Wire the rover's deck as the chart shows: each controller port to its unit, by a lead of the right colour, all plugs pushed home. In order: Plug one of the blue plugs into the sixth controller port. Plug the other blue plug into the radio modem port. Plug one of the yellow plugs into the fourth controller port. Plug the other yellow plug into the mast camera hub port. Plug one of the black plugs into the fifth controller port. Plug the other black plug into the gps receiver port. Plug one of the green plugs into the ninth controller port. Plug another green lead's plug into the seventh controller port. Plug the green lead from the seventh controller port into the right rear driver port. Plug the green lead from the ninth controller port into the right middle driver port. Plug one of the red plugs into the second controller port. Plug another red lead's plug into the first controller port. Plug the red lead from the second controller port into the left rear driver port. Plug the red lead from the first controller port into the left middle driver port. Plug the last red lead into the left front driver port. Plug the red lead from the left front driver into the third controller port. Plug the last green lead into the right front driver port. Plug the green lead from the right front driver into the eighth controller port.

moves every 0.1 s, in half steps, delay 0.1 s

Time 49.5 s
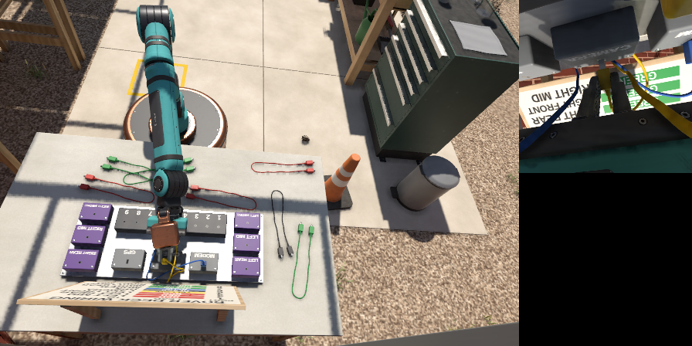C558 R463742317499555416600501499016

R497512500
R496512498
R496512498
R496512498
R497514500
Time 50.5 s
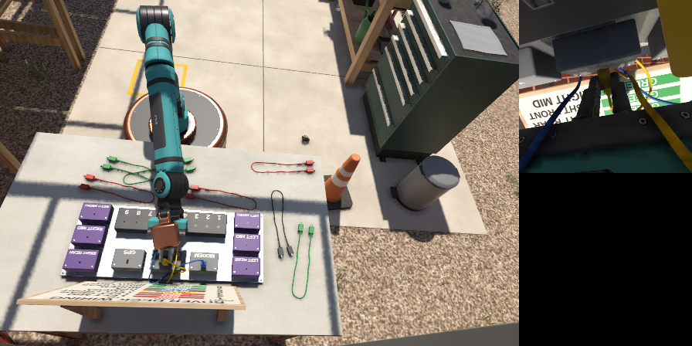C558 R463745318499554416600500500016

R496502498
R494496499503500500514
R494496499503500500508
hold
R500492503
R501490507
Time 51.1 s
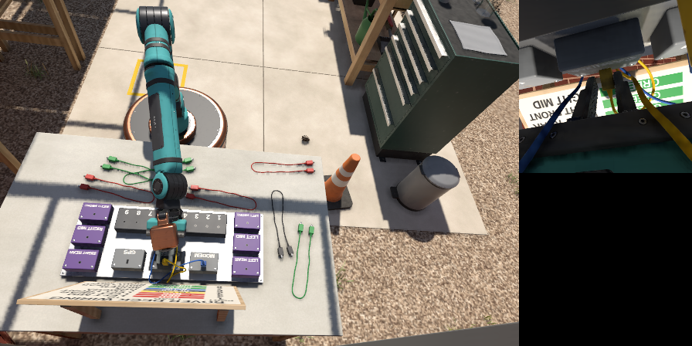C558 R463745317499555417600500500024

R501478517
R502460532
R504440540503494500500
R506430542507486499500
R505432532511476501500
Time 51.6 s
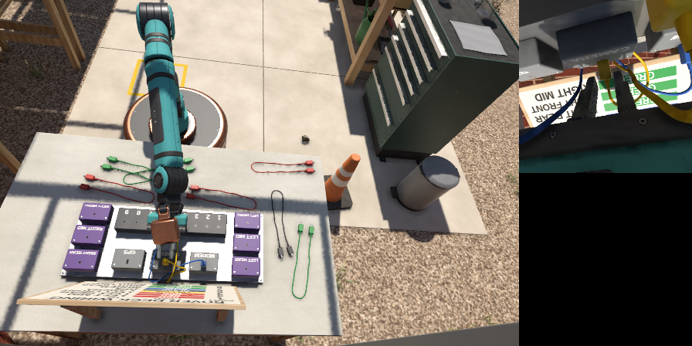C558 R463740321500555417600501500024

R505436522514470501500
R505434516518464503500
R507422515521456504500
R507410518525448505504
R512398524529436507500
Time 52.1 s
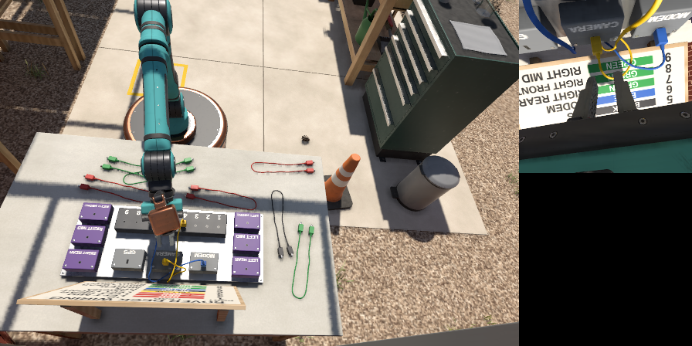C558 R464727326515564425598502520024

R518386529533426512500
R534390532534420519500
R551402531533416525505
R572428529531416529505
R590450528528416531497
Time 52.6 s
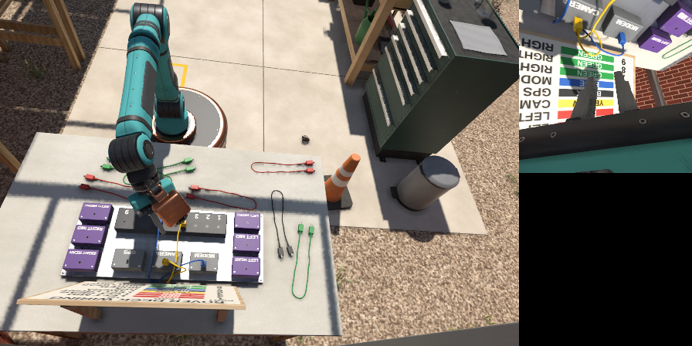C558 R468708330536579450579502561026

R605472525525418534500
R619488522520418538500
R628500517516418539500
R631508515510418541500
R628516512506418542500
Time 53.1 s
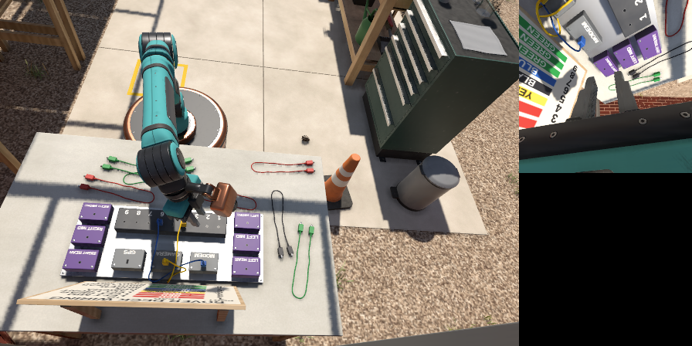C558 R487699335533593487531502595026

R624526510501418543505
R616540509496418542500
R609556507492418540503
R599566504486418540500
R595572500481418536500
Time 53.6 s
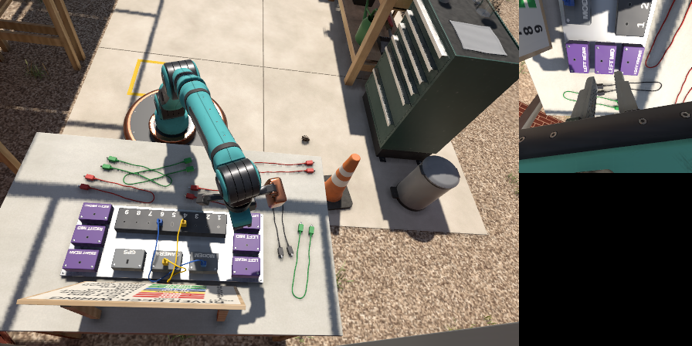C558 R515706337504600500467501594026

R594582498477418535500
R594588501471418531500
R597592499467418527500
R603592493465418523500
R602594492463418518500
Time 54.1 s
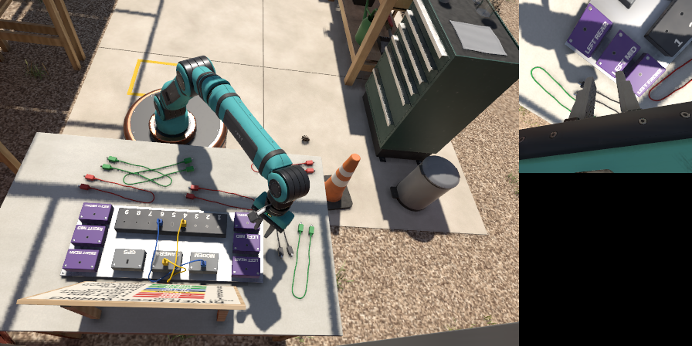C558 R535723337485597479420500559029

R596594494462418513504
R574590499465430508500
R552580501473448504500
R530558502484470500497
R514532501492486499500
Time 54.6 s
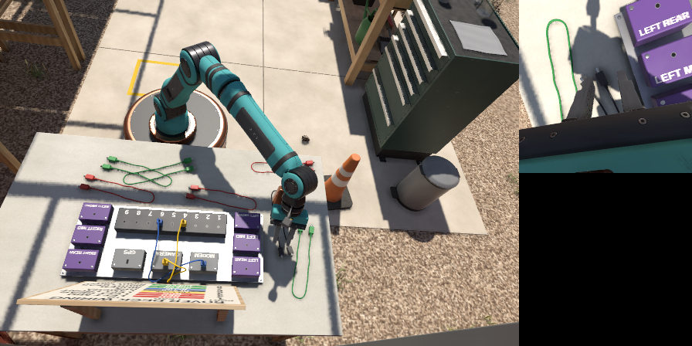C558 R553743336494587450401499510033

R501508502
R497498503499498498500
hold
R498496501
hold
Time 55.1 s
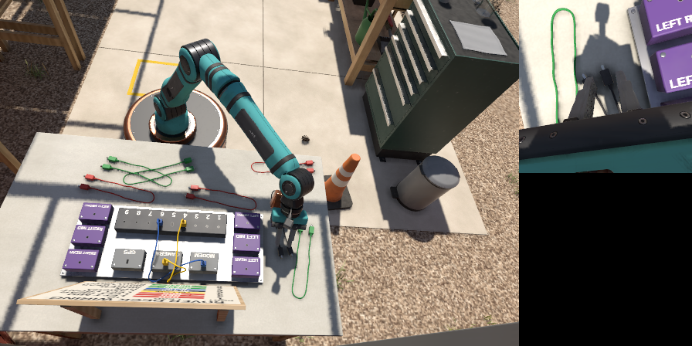C558 R555747336498585447400500504030

hold
hold
R499522498504492499497
R499548496510484500496
R499568496510482500500
R499564498507486499500
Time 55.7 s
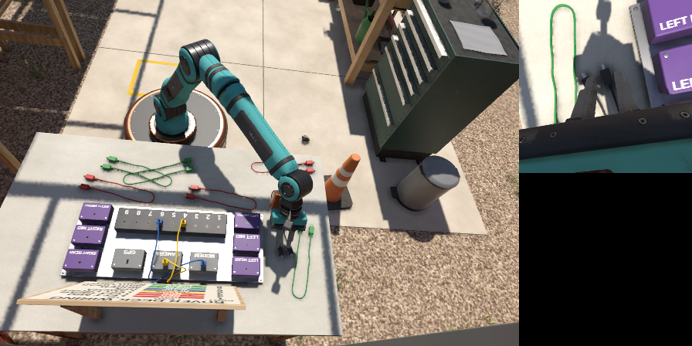C558 R555750335500586449400500500026

R500542503
hold
hold
R497498503500500500474
hold
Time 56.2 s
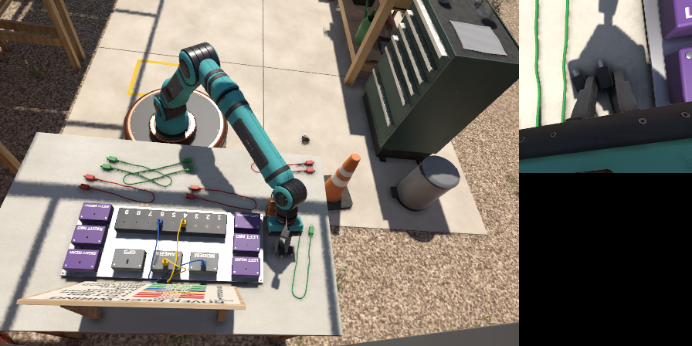C558 R555759335503588452400501494026

hold
hold
hold
hold
R496474511503506500500
R492450525506512501500
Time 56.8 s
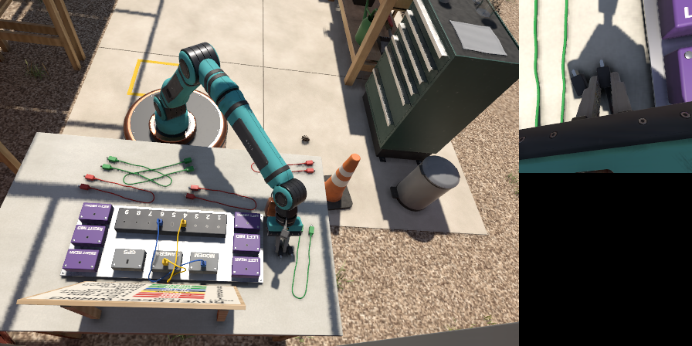C558 R555759335503588452400501494016

R484416557513528500500
R475396587522542498500
R473380607527554496500
R473376615529560494500
R475374618529562492500
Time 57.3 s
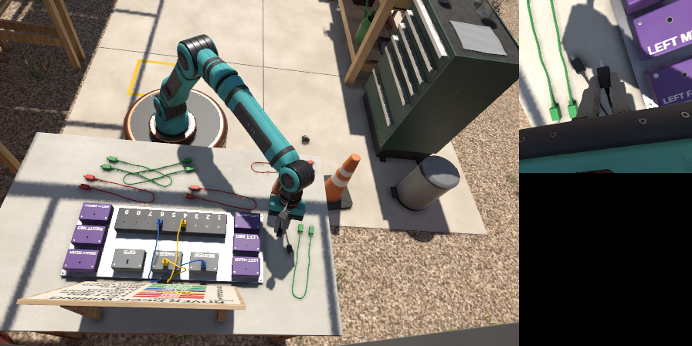C558 R552744346495592461401501514016

R476372620530562489500
R476372623528562487500
R477368624529562484500
R477370624527562483500
R480370624525560480500
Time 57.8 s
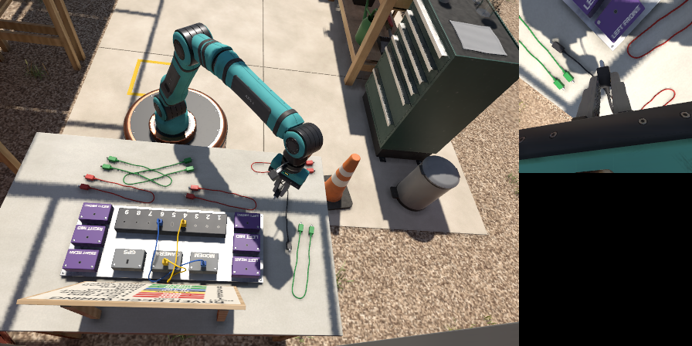C558 R546716373491599486419501559016

R480372622522560477500
R482372620519562476500
R475372621517564473500
R462374621517566470500
R435386620515568467500
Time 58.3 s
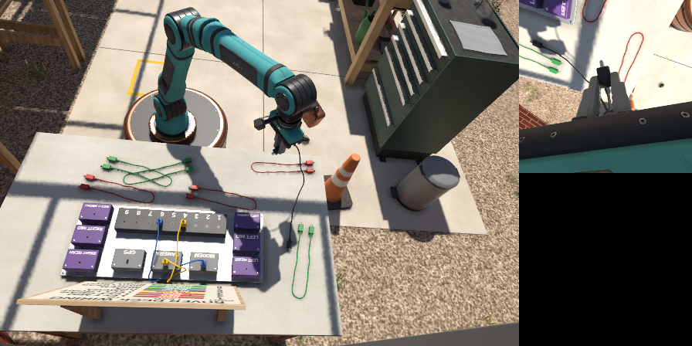C558 R542691397505600501452501588016

R407404614512570464500
R380432600507570464500
R364458583502570465500
R353486550498570466500
R351508516495572465500
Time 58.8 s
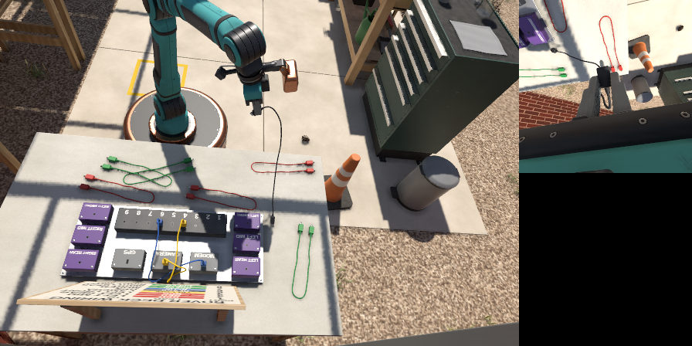C558 R521675418530595499501500600016

R356536473492574465500
R367558435488576466500
R385578403482574468500
R401588385480572472500
R415592370477568475500
